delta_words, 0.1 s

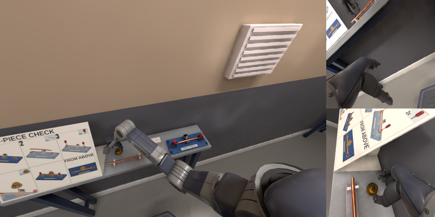R -274 591 346, 0 100 0, -91 0 42, 47, tips 15 16 124, 24 77 125, 6 78 126, -10 40 66, -21 39 60. L -202 829 3, -6 97 23, 33 23 -92, 96, tips 15 12 123, 21 -106 124, 4 -106 125, -13 -107 122, -28 -104 102. Base. Head -15 40. Camera 1526, 0 64 76, 100 0 0

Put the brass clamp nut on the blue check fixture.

R down 10 open 1t500499500i500500500l500500500 L right 0 B500500500
